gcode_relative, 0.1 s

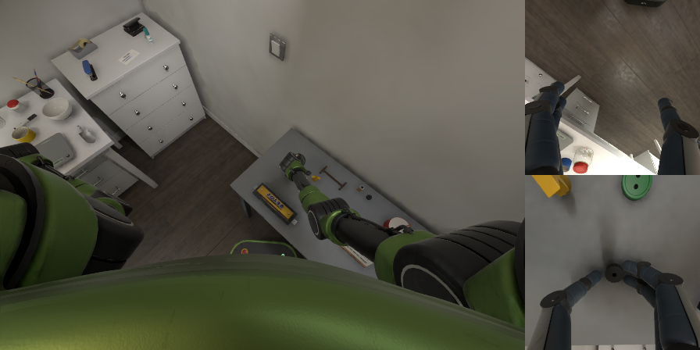R 542 -123 17, 0 0 -100, -82 58 0, 29, tips 0 -24 146, 12 22 147, -12 23 147. L 251 742 262, 0 0 -100, -100 0 0, 126, tips 0 75 145, 12 -74 147, -12 -74 147. Base. Camera 91 8 1029, 39 3 -92, 8 -100 0

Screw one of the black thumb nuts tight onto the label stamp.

T1 G91 G1 X0.0 Y0.0 Z0.0 A0.0 B0.0 C0.0 S19.9
T1 M100 (thumb) 0.0 1.0 0.0
T1 M100 (index) 0.0 -1.5 -0.1
T1 M100 (middle) 0.0 -1.3 0.0
